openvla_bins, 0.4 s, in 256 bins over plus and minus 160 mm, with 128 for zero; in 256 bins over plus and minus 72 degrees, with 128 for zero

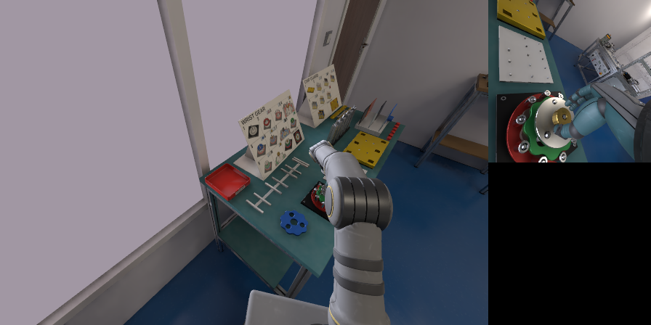R 355 103 758, -1 73 69, 100 8 -6, 38, tips 12 13 105, 17 64 106, 4 64 106. Base. Camera 1483, 0 -73 -68

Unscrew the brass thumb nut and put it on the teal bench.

128 128 128 127 154 153 115 128 128 128 128 128 128 128 128 128 128 128 128
